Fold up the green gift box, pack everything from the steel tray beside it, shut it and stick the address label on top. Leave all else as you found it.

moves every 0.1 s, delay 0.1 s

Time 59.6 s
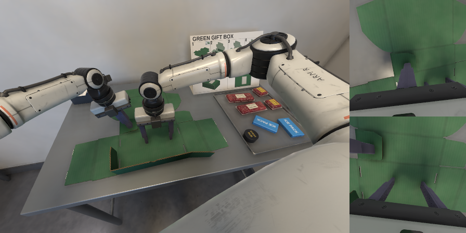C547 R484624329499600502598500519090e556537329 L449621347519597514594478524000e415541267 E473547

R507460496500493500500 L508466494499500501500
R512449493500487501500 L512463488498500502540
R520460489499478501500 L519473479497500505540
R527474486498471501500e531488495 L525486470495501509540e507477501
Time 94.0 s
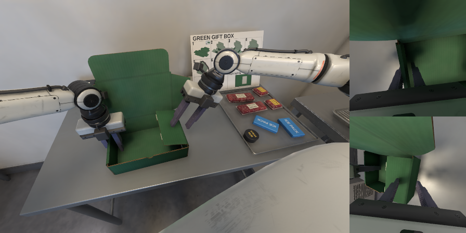C547 R505604332454588490586547522058e604540312 L443624317500600501597500525025e403528260 E473547

R497514499503500488500 L500486500
R495519500504500482500 L500475502e500485497
R496521501505500480500 L500467502e501480496
R499522502506501481494 L501462502e501479495
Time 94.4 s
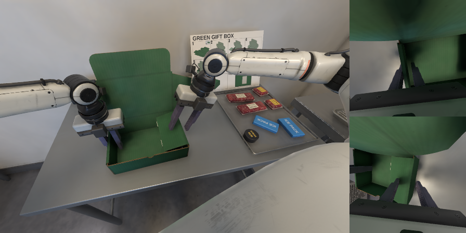C547 R503609331471596494592529524058e592540320 L443616317500600501597500525024e403523258 E473547

R500522503505500482500 L500459501e501480495
R501521504504500485489 L504458499501501500500e499479492
R501519502503500489500 L514458496505504499500e498477489
R503516502502500494490 L529467492510509499500
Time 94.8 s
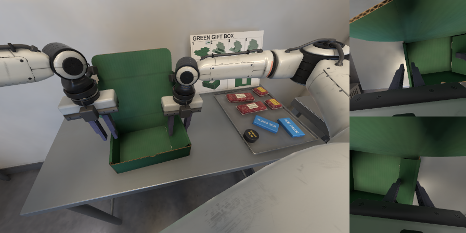C547 R503617332493600500597506525048e580540325 L444600318500600502597500524024e403516256 E473547

R506509503501500498460 L547484488516515499500
R507504502500500499462 L557498489521520499476
R508502502 L560504494524522498500
R507502501 L561505499524521497500e513494507
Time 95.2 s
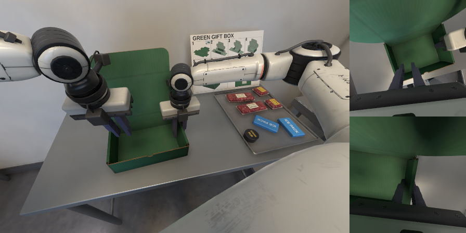C547 R505620333499600501597501525009e579541326 L465591313505595530600495498024e403507253 E473547

R506501501 L562505503521519497500e522498515
R505500501 L563505508518517497500e528505522
R503500501500500500500 L563504512517516498500e532512525
L556506515514513498500e532517524
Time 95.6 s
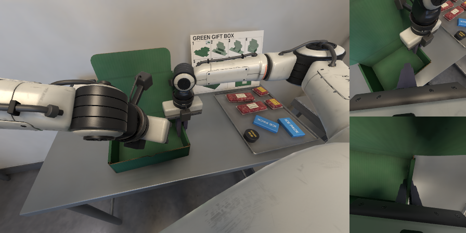C547 R507620334499600502597500525008e580541325 L493593315520582554595497469000e416508261 E473547

L544509516510509498500e527517519
L528510514506505499500
L512506508503502499500
hold
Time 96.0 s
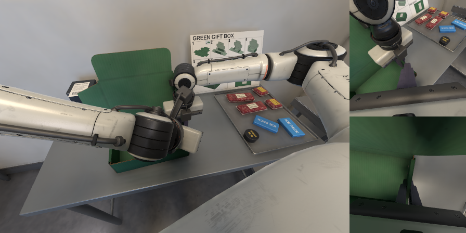C547 R507620334499600502597500525008e580540325 L510596321529574561590500457000e425514267 E473547

L499500501
L500500500500500500500
R500501500500500500509 L500503500
R500503500 L498509500
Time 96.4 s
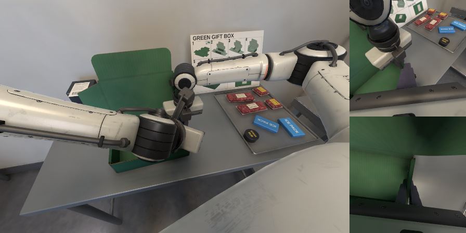C547 R507620334499600502597500525008e580540325 L511596321529574561590500457000e424514267 E473547

R500504500 L498514501
R500506500 L499515501
R501507500 L500514500
R501509500 L500513500
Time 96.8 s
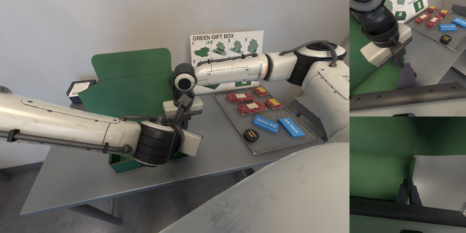C547 R507620334499600502597500525008e580541326 L510601322529573562590500457000e424519269 E473547

R501509501500500500515e500501500 L500515500
R501509501500500500504e500500500 L500516500
hold
R500503502501500500497
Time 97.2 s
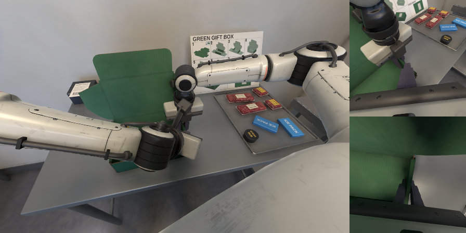C547 R508623334499600501597501525023e580541326 L511603322530572563590500457000e424521269 E473547

hold
hold
R501500501
R501500501499500500497
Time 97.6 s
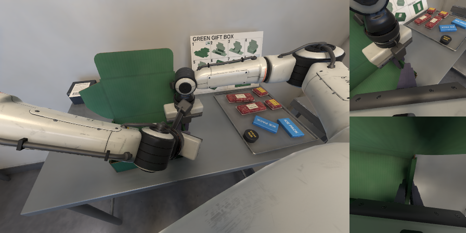C547 R508623334499600502597500525019e580541326 L511602322530572563590500457000e424521269 E473547

hold
hold
hold
R500501501500500500509
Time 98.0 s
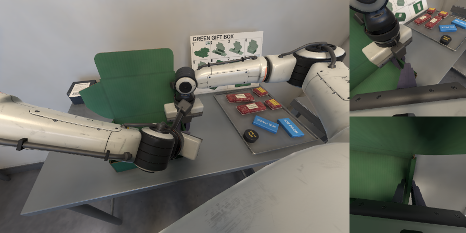C547 R508623334499600502597501525016e581541326 L511602322530572563590500457000e424521269 E473547

R500501501500500500497
hold
R500501501500500500497
hold
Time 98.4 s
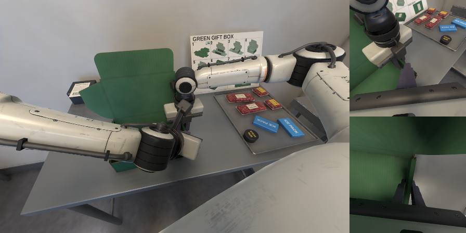C547 R508623334499600502597501525016e580541326 L511602322530572563590500457000e424521269 E473547

hold
hold
R500501502500500500497
hold
